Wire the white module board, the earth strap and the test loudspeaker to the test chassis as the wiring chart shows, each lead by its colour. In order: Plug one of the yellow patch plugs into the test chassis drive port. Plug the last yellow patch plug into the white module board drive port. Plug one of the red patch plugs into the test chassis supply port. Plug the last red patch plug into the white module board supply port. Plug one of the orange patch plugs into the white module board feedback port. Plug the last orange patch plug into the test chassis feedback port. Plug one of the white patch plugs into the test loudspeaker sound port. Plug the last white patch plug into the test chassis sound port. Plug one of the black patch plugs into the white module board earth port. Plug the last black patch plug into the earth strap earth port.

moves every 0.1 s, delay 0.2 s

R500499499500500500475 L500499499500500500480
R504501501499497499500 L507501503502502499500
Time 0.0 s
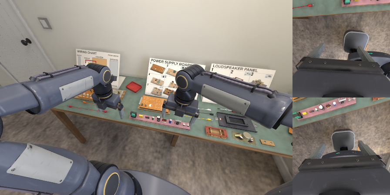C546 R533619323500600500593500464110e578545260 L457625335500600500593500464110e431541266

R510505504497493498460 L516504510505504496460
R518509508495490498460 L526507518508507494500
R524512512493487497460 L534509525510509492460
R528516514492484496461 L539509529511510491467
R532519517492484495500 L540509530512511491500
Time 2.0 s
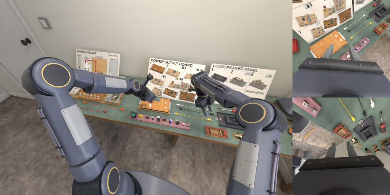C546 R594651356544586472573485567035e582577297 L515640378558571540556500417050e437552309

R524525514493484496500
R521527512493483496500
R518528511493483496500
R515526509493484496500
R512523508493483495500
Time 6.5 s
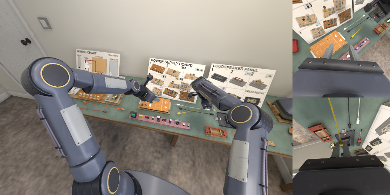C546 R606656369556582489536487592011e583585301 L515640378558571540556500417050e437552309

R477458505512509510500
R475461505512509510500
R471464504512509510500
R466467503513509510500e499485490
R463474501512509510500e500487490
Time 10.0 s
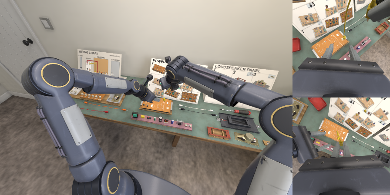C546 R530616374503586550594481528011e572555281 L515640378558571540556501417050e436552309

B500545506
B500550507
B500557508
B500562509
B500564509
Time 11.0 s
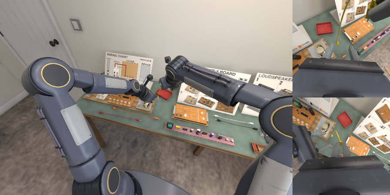C546 R530616374503586550594480528011e572555280 L515640378558571540556501417050e437552309

B500572510
L500499499 B500569510
B500566509
B499564509
B499562509
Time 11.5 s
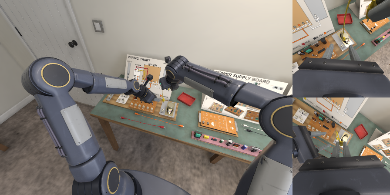C546 R530616374503586550594480527011e573555280 L516640378558570540556500417050e437552309

B500556508
B500550507
B500545506
B500539505
B500534505
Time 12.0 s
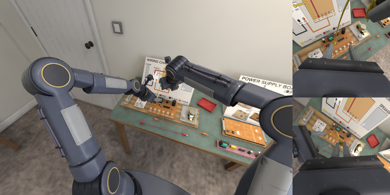C546 R531616374504586550594480527011e571555281 L516640378559570540556500417050e435552310

B500527504
B500520503
B500512502
hold
hold
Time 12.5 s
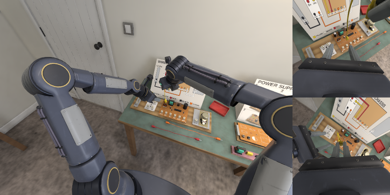C546 R531616374504586550594480527011e573555280 L516640378559570540556500417050e437552309

hold
hold
hold
R501499499
hold
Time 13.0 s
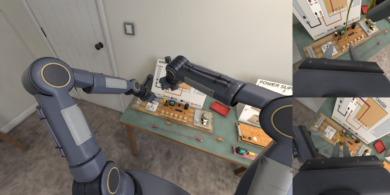C546 R530616374503586550594480528011e573555280 L515640378558571540556501417050e437552309

hold
hold
hold
hold
hold
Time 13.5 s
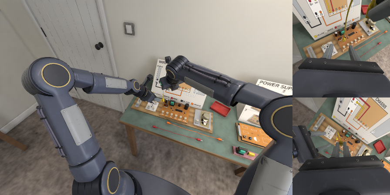C546 R531616374503586550594480527011e573555280 L515640378558571540556500417050e437552309

hold
hold
hold
hold
hold
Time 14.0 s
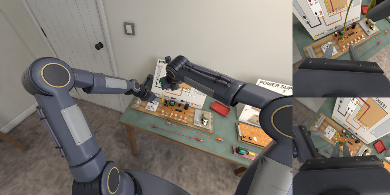C546 R531616374503586550594480527011e573555280 L515640378558571540556500417050e437552309

hold
hold
hold
hold
hold
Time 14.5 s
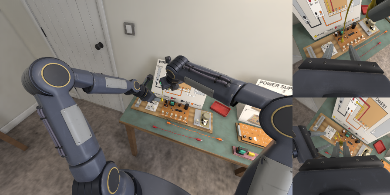C546 R531616374503586550594480527011e573555280 L515640378558571540556500417050e437552309

hold
hold
hold
L505505501499500499500
L509511504498500497496
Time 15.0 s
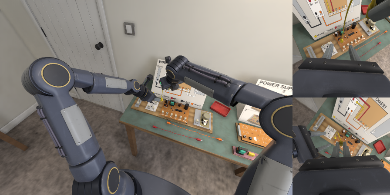C546 R531616374503586550594480527011e573555280 L515640378558571540556500417050e437552309

L512516506497501496500
L513518507497501497490
L514515507498500498500
L513513506499500499485
L511510504500500499500
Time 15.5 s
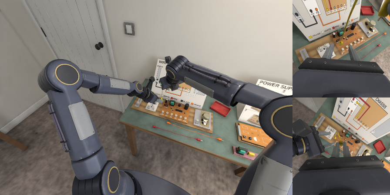C546 R531616374503586550594480527011e573555280 L521647381562569536555494417042e437558318

L508507502
L504503501
hold
hold
L500499498500500500466
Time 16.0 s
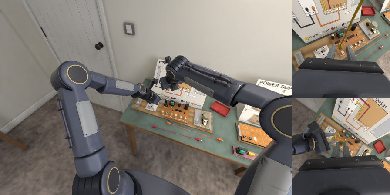C546 R531616374503586550594480527011e573555280 L525652384563569536555493417035e440563324

hold
hold
hold
hold
hold
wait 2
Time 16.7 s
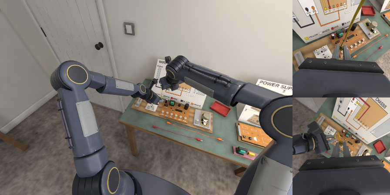C546 R531616374503586550594480527011e573555280 L525652384563569536555493417011e440562323

R501500499 L500499500
R505507501502501502500 L499500505501499501500
R512514505504502505500 L496502510501498501500
R520521509507504507500 L494504516501497502500
R525526511509505508500 L491505520502496502500
R525530513510505510500 L489507524502495502500
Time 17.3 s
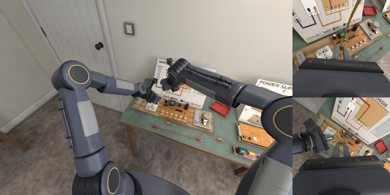C546 R533619375501585553595483526011e575555280 L524652386562569537557494418011e441563324

R524533514510506510500 L487510526502493502500
R524538514509508509500 L490514524502492503500
R522541512508511507500 L493516520502492502500
R516540508506514505500e472505517 L497519514501491501500
R510538505503516502500 L499521509500491501500
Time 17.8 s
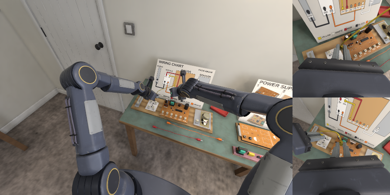C546 R546637383495575566599496512011e580558281 L519657399555570546565499424011e445566328

R506533502501516500500 L501519505500492501500
R503529500501515500500 L501516502501493500500
R502522500501512500500 L502511500501495500500
R502515500501509500500 L501507500500497500500
R502507499 L501503499
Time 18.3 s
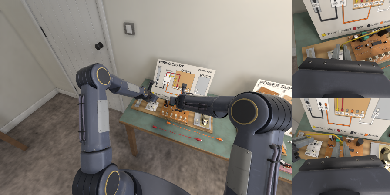C546 R551658386512571570599500483011e562563291 L518669404546570554576500435011e455570333

hold
hold
hold
L502499500
L503500501
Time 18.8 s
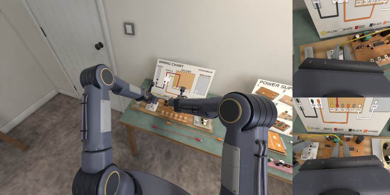C546 R552661386516570569597500478011e561565293 L518670404545571555577500437011e456570333

L503501501
L501502501
L500503500
L500505499
L500506498
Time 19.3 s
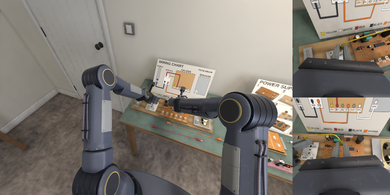C546 R552661386516570569597500478011e561565293 L519671405545571555577500437011e457571334

L500506498
hold
L501505499
hold
hold
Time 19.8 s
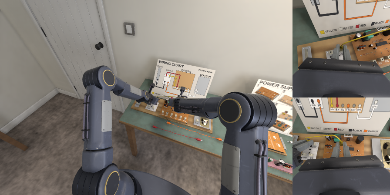C546 R552661387516570569597500478011e561565293 L519674405545570555577500437011e457573335

L502504499
L503509500
L503510500
L503509500
L503507500
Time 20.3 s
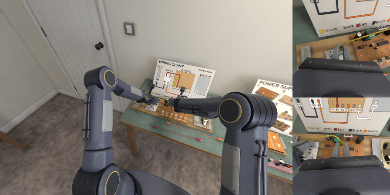C546 R552661387516570569597500478011e561565293 L519676405545570555577500437011e457575337

hold
L502503500
L502500499
L502499499
hold
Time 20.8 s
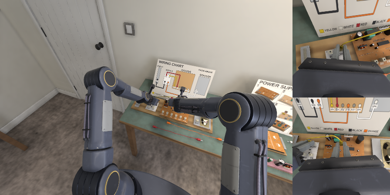C546 R552661387516570569597500478011e561565293 L519675405545570555577500437011e457575336

hold
hold
L502499499500500500514
L502499499500500500509
hold
hold
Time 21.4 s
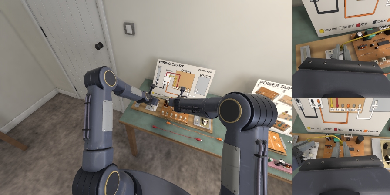C546 R552661386516570569597500478011e561565293 L519675405544571555577500437011e457574336

hold
hold
L499498498
L495492492
R498500498 L490484486
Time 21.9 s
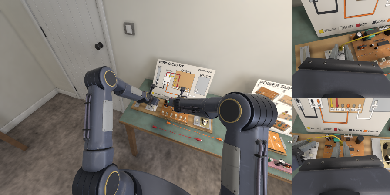C546 R552661386516570569597500478011e561565293 L519675405545571555577500437020e457574336

R488501495500498500500 L485479483500498500500
R476502492499495500500 L479479483500496500500
R466503488499493500500 L469480483501493500500
R460505485500491500500 L461481484500491500500
R462509486500491500500 L461482485500490500500
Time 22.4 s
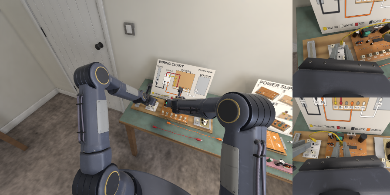C546 R547662385513571569598500481011e559564293 L513668398543571556579500439020e453566329

R471512490500493501500 L468485488500491500500
R484514495500496501500 L478490492500493500500
R494514498 L485494495500495500500
R500508500 L494497497
hold
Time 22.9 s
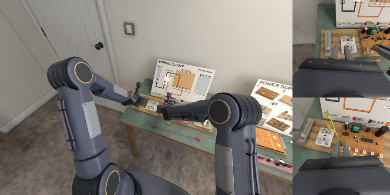C546 R530667380504571570600500494011e554566295 L495659392534570563588500453020e446556318

hold
hold
R500500498
R500502498
R500504498
R501505499
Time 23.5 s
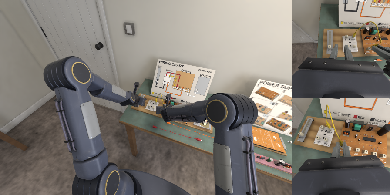C546 R530670380504571570600501494011e554568296 L493659391533570563589500454020e445555317

R500506499
R500505499
R499503499
hold
hold
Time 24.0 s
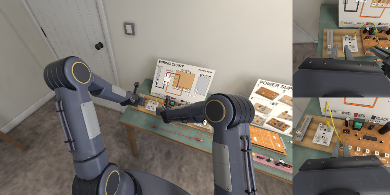C546 R529673380504571570600500494011e555570297 L493659391533570563589500454020e445555317

hold
R500504499
R500508500
R500509500
R500509501
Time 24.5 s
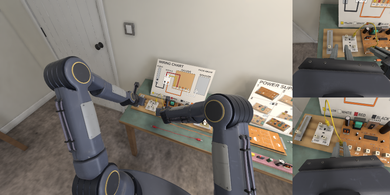C546 R529674380504571570600500494011e555570298 L493659391533570563589500454020e445555317

hold
hold
R500502500
R500499499
R500498498
L500498498
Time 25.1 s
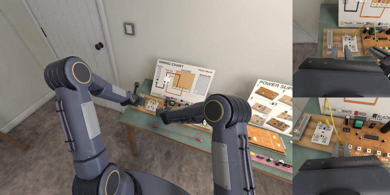C546 R530675380504571571600500494011e555572299 L493659392533570563589500454020e445555317

hold
hold
R500498499500500500515
R500498499500500500509
hold
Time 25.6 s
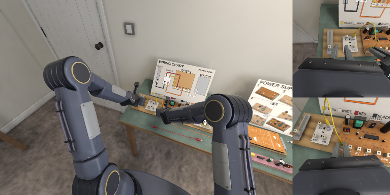C546 R529675379504571570600500494011e555571298 L493659391533570563589500454020e445555316

hold
hold
hold
R500499498 L501498499500500500510
R500495494 L502490498500504501500
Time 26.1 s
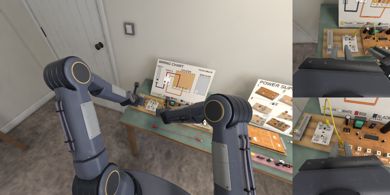C546 R529675379504571570600500494020e555571298 L493659391533570563589500454020e445555317

R500491491 L504481496500508501520
R500487488 L506473495500512500500
R500486485499499499500 L508467494500515500516
R501485485496497497500e494483486 L509465492500515500500
R504484486493495495500e491480483 L512464490500516500500
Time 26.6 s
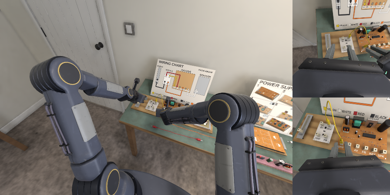C546 R529671376504571570600500494020e556568296 L495650390540571558582500442047e441553312

R507481488492493493500e495481482 L517474486500516500500
R510477489491492491505 L521483484500516500500
R513476489491491489500 L519491486500513500500
R517478488491491489511 L513494491500510500500
R521482484492490488500 L507497494
